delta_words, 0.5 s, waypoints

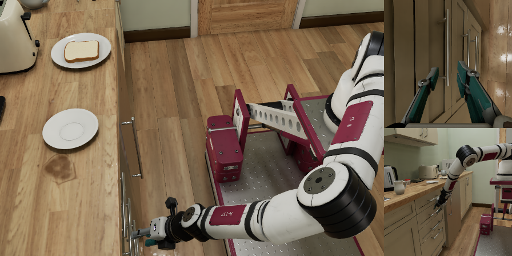R -129 966 459, -63 75 21, 78 62 12, 37. Camera 1055, 1 74 67, 100 -1 0

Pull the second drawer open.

R left 13 down 16 away 5 tipaway 0 open 5
